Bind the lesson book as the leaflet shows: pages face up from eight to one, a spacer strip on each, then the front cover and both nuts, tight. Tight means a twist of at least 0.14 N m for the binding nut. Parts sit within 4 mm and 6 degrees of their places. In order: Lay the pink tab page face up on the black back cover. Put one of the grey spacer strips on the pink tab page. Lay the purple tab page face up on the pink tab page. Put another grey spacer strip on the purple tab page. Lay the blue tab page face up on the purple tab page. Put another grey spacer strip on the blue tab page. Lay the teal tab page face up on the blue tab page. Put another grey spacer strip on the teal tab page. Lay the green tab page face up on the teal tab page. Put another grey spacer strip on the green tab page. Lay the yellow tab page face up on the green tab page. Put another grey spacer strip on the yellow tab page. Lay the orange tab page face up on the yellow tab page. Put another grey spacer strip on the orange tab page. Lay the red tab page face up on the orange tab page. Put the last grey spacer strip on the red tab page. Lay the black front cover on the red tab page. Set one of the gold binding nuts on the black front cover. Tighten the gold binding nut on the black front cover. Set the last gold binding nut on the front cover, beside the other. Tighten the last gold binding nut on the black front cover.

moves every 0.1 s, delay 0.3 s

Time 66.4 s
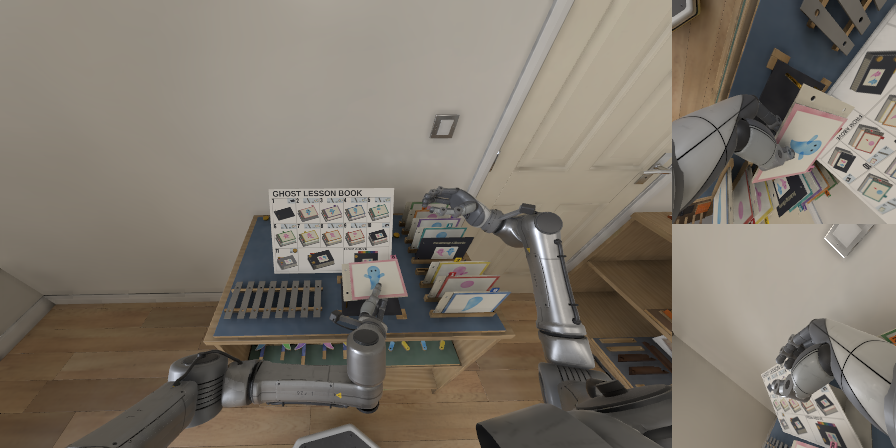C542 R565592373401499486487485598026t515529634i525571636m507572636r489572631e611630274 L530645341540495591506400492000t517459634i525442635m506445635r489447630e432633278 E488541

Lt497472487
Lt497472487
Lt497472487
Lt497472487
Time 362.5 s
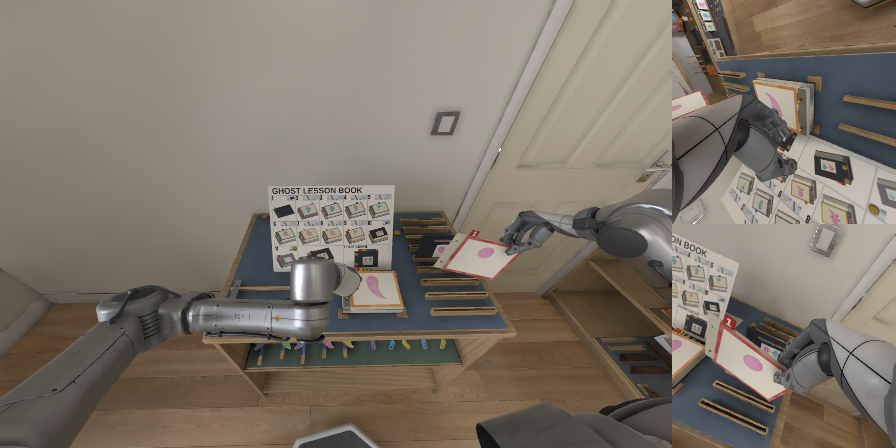C542 R610607346472596499497500600000t517542634i525558635m507557635r489555631e646593243 L499631347484548586420442518037t514475634i526423635m507423635r489456571e406605299 E488541

R500485499500500507500t502523490 L496497498513509510500
R500486499500500507500t502524490 L496497498513509510500
R499487499500500507500t502524490r500498499 L496496499513509510500
R498487499499500507500t502523490 L496497499512509511500
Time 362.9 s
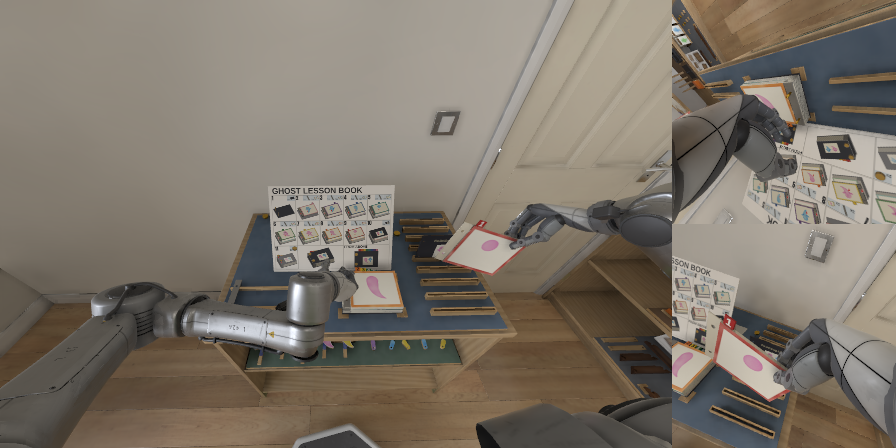C542 R610601346463593499497500600000t517542634i525558635m507557635r489555631e646592244 L497629347489530595431429515037t514475634i526423635m507423635r489456571e404602299 E488541

R496488500499500506500t502523490 L497497499512509511500
R494490501499500506500t502523490 L497497500512509511500
R490492502498500507500t502523490 L497497500512509511500
R487494504498499507500t502523490 L497497500512509511500
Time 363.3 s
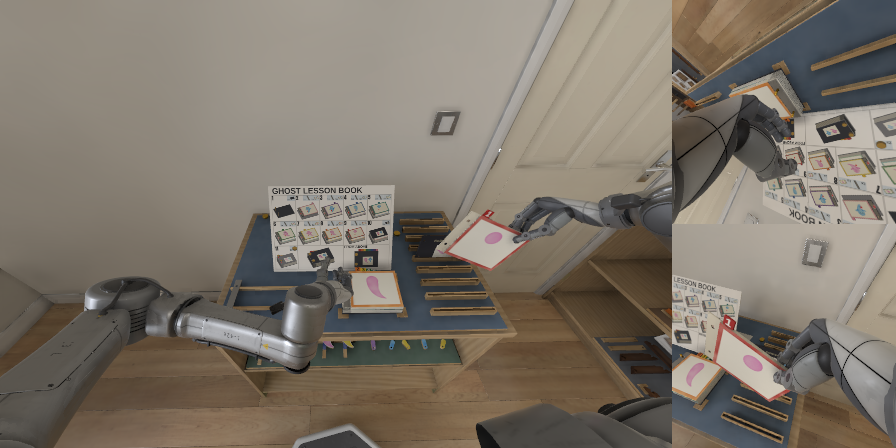C542 R609596347454589498497501600000t517542634i525558635m507557635r489555631e646592245 L497627347499511599445417509037t514475634i526423635m507423635r489456571e402599300 E488541

R485496505498499506500t502523490 L497497500512509511500
R483497505497500506500t502523490 L497496501512509511500
R482498505497500506500t502523490 L497497501511509511500
R481498505497499505500t502523490 L498497501511509511500
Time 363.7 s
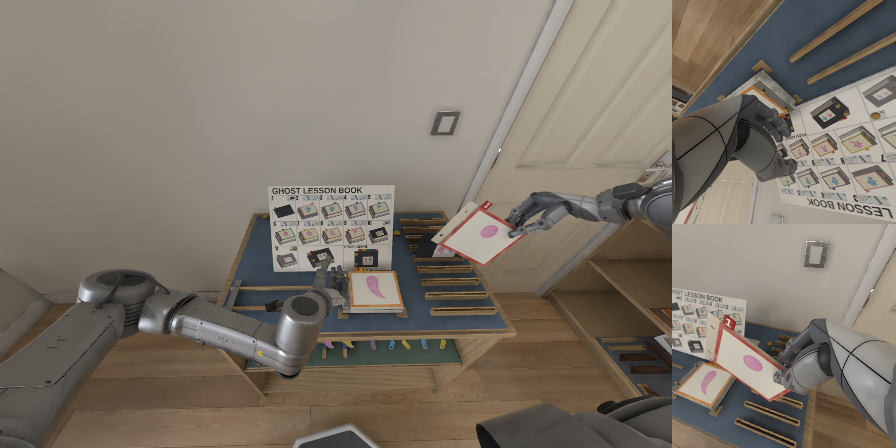C542 R605593348446584495496503600000t517542634i525558635m507557635r489555631e646592248 L496625347511495599459409500037t514475634i526423635m507423635r489456571e400595301 E488541

R481499506498499505500t502523490 L499497501511509511500
R482499506498500506500t502523490 L499496501511509512500
R482500505497500506500t502524490 L499496502511509512500
R482500505497500505500t502524490 L499497502511509512500
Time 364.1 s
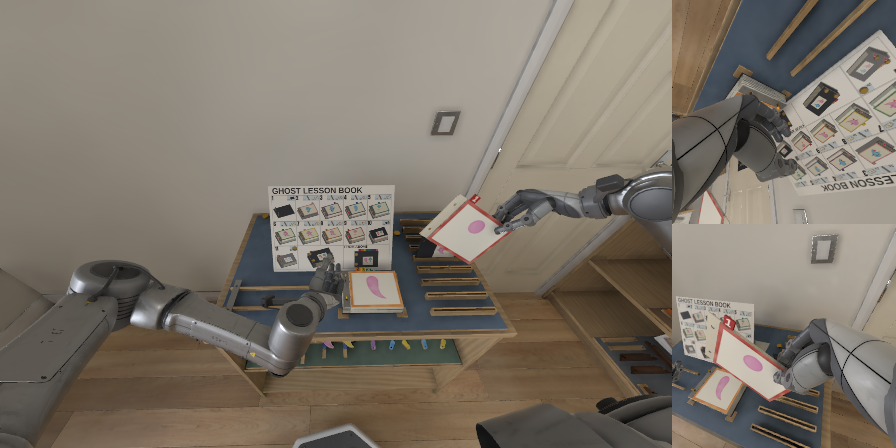C542 R598593350441580492495507600000t517542634i525558635m507557635r489555631e646592252 L496623348524484596472404491037t514475634i526423635m507423635r489456571e398591303 E488541

R481500505497499505500t502523490 L499497503511509512500
R481500505498499506500t502523490 L499497502511510512500
R481501505498500506500t502523490 L500496502511509511500e499481507
R482502505497500506500t502524490 L500496503511509512500
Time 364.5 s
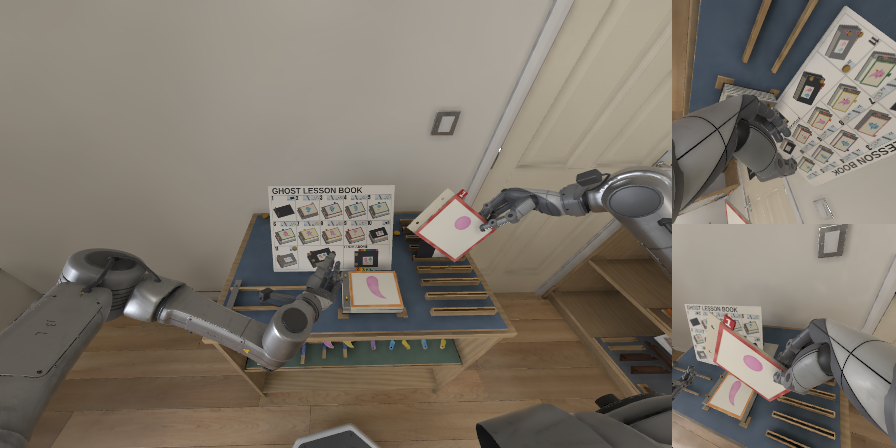C542 R590593353434574488494511599000t517542634i525558635m507557635r489555631e645592257 L497622349541474587488403477037t514475634i526423635m507423635r489456571e397585305 E488541

R482502506497500505500t502524490 L501495503511509512500
R482503506497500505500t501524490 L500496503510509512500
R481503505498499505500t501523490 L500496503510509512500
R482503505498499506500t501523490 L501496503510509512500
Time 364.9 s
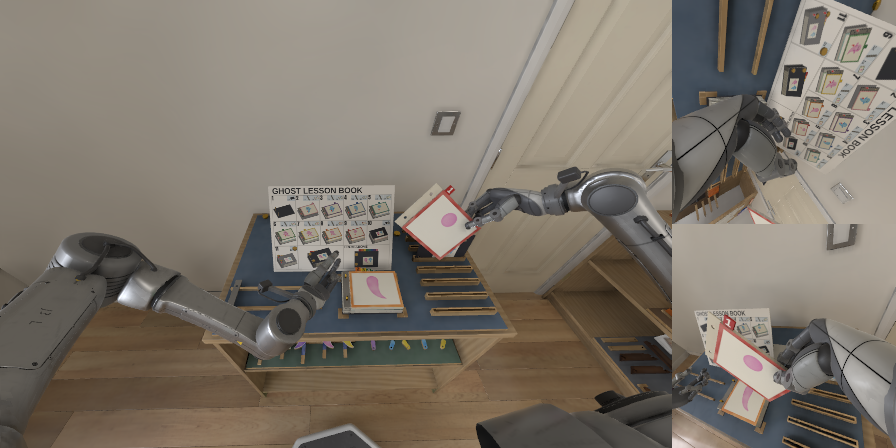C542 R583594355429569484492514599000t517542634i525558635m507557635r489555631e644593261 L498620350555470578499407464037t514475634i526423635m507423635r489456571e397578307 E488541

R483503505498500506500t501524490r500498499 L502496504511509512500
R483504505497500505500t501524490 L502496504511509513500
R482505505497500505500t501524490 L502495504510509513500
R482505506497500505500t501524490 L502495503510509513500
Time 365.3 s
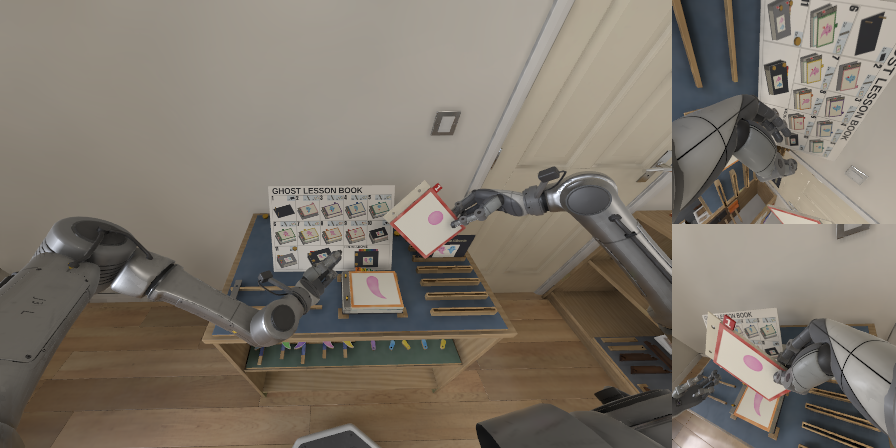C542 R575595358425563481490518598000t517542634i525558635m507557635r489555631e642596265 L500619351570470565509414451037t514475634i526423635m507423635r489456571e397572309 E488541

R482505505498500505500t501524490 L503495504510509512500
R482505505498499505500t501524490r500499500 L503495504510510512500
R482506504497499505500t501524490 L503495504510510512500
R483505505497500505500t501524490r500498499 L503495504510509513500
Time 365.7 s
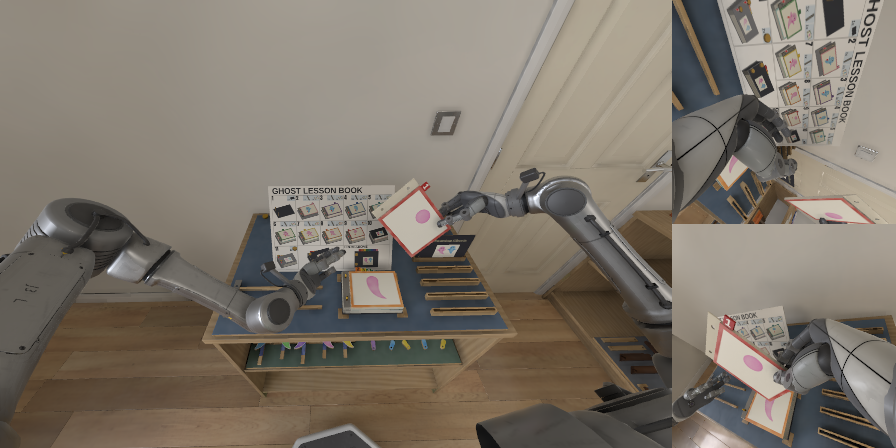C542 R567598361420555477488522597000t517542634i525558635m507557635r489555631e640599270 L502618352584476550518426435037t514475634i526423635m507423635r489456571e398564311 E488541

R483506505497500505500t501523490 L503495504510509513500
R482506505498500506500t501523490 L504495503510509513500e501486501
R482505505498500505500t501524490 L503495504510509512500
R483505504498500505500t501524490m499495498 L503495503509509511500
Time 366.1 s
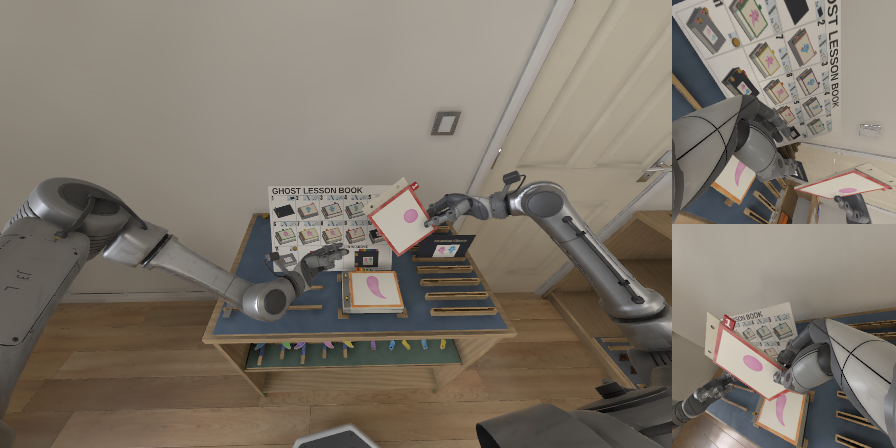C542 R561600363417549475485524596000t517542634i525558635m507557635r489556631e637602274 L504617353592484537520438424037t514475634i526423635m507423635r489456571e400556313 E488541

R486503504498500504500t501524490 L503495503508508510500
R488504503498500504500t501524490 L505496502507506509500
R490502502499500503500t501523490 L508497502505505507500
R491502501499500502500t501523490r500499500 L513498502504504505500
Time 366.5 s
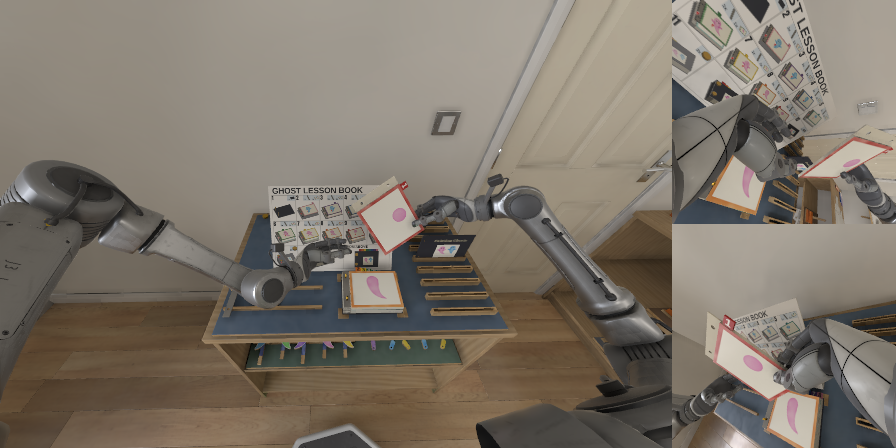C542 R553602366413541472483527595000t517542634i525558635m506557635r489556631e633606277 L506616355598498522519454413037t514475634i526423635m507423635r489456571e401550313 E488541

R493501501499500502500t501523490 L514499502
R494501501t501523490r500498499 L513500501501501501500
Rt501523490m500494497 L508500500
Rt501523490 L503499499
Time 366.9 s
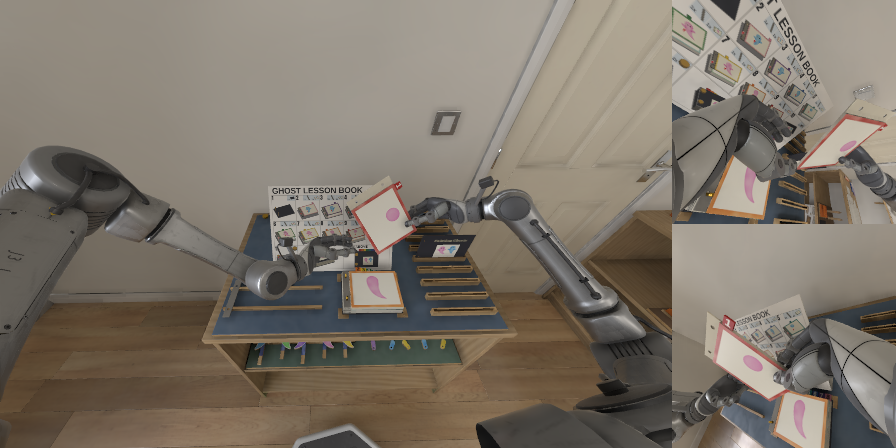C542 R549604367412537471481528594000t517542634i525558635m506557635r489556631e630609279 L510615356599506515516462409037t514475634i526423635m507423635r489456571e405545315 E488541

Rt501523490
Rt501523490
Rt501523490
Rt501523490 L502499499t500498500i500501500m500501500
Rt501523490r500499500 L506500499500499500500t500494499i500503499m500503499r500500498
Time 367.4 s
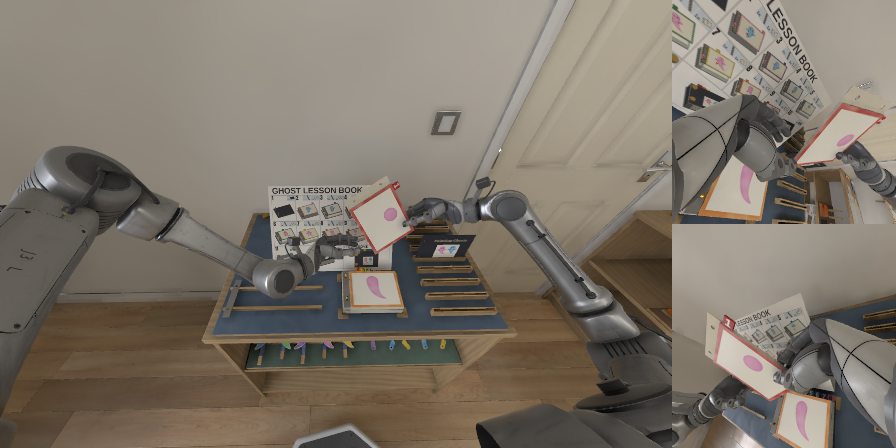C542 R548604367411536471481528594000t517542634i525558635m506557635r489556631e629609280 L513615356599506515516462409037t514475634i526423635m507423635r489456571e408546316 E488541

Rt501523490 L511501499t500498500i500502500m500502500r500501500
Rt500523490 L515502499499498499500t500497500m500502500
Rt500523490r500498499 L518502500t500502501r500500501
Rt500523490 L520502500500498499500t500501500
